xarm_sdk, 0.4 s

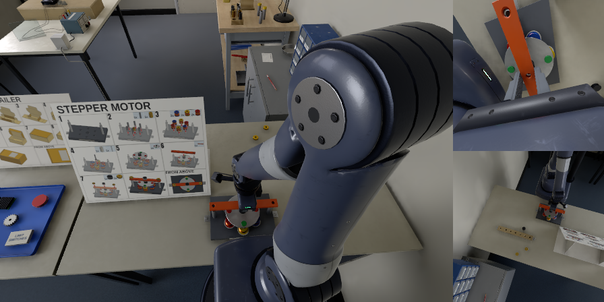R 276 77 122, -1 -1 -100, 100 0 -1, 26. Base. Head -3 53. Camera 14 149 758, 60 -4 -80, -6 -100 0
arm.set_servo_cartesian([275.6, 77.3, 122.0, -179.4, 0.4, 89.8])
arm.set_gripper_position(199)
base.move(0.0, 0.0, 0.0)
head.move(-3.5, 52.9)

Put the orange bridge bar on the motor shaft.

arm.set_servo_cartesian([276.5, 77.4, 103.4, -179.5, 0.4, 89.8])
arm.set_gripper_position(122)
head.move(-3.4, 52.9)
